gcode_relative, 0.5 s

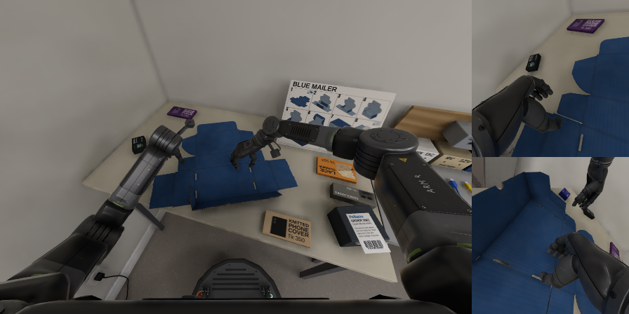R 515 -36 836, -1 1 -100, -8 100 1, 42, tips 14 18 124, 21 76 126, 4 75 125, -13 75 122, -27 77 109. L 521 247 882, 10 -13 -99, -62 -78 4, 57, tips 15 -11 125, 21 -83 126, 4 -84 125, -12 -83 121, -27 -84 110. Base. Head 0 49. Camera 82 1 1410, 64 0 -77, 0 -100 0

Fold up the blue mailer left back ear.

T1 G91 G1 X9.6 Y2.0 Z-27.7 A0.0 B-0.1 C-0.5 S42.3
T2 G91 G1 X23.3 Y10.1 Z-21.3 A-21.5 B11.8 C32.1 S45.7
T2 M100 (thumb) 0.0 -4.1 -1.1
T2 M100 (index) -0.1 4.3 -0.5
T2 M100 (middle) 0.0 3.1 -0.4
T2 M100 (ring) 0.0 1.7 0.0
